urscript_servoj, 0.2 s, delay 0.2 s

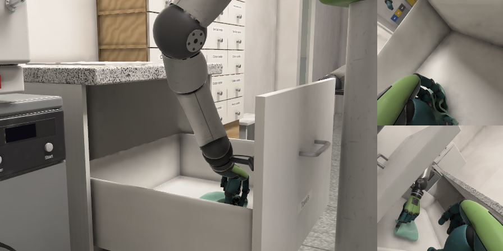R joints 19 51 -65 87 -32 44 54, 350 -132 726, 9 58 -81, 0 81 58, 29, tips 15 16 124, 15 77 125, 6 43 74, -10 40 66, -21 39 60. L joints 20 37 -84 74 69 -6 -50, 312 129 528, 13 0 -99, -28 96 -4, 20, tips 14 -25 124, 21 -75 125, 7 -44 69, -9 -41 61, -22 -40 55. Camera -442 842 923, 79 -59 -17, -60 -80 0
servoj([0.3331, 0.8961, -1.1413, 1.5162, -0.5610, 0.7750, 0.9359]) # right
rq_move(179) # right
set_thumb([0.015, 0.016, 0.124]) # right
set_index([0.015, 0.077, 0.125]) # right
set_middle([0.006, 0.043, 0.074]) # right
set_ring([-0.010, 0.040, 0.066]) # right
set_little([-0.021, 0.039, 0.060]) # right
servoj([0.3420, 0.6405, -1.4702, 1.2956, 1.1982, -0.1024, -0.8754]) # left
rq_move(202) # left
set_thumb([0.014, -0.025, 0.124]) # left
set_index([0.021, -0.075, 0.125]) # left
set_middle([0.007, -0.044, 0.069]) # left
set_ring([-0.009, -0.041, 0.061]) # left
set_little([-0.022, -0.040, 0.055]) # left

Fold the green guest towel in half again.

rq_move(178) # right
servoj([0.7187, 0.5774, -2.1603, 1.2447, 1.3696, 0.3056, -0.5750]) # left
set_middle([0.007, -0.044, 0.068]) # left
set_ring([-0.010, -0.041, 0.061]) # left
set_little([-0.021, -0.040, 0.055]) # left
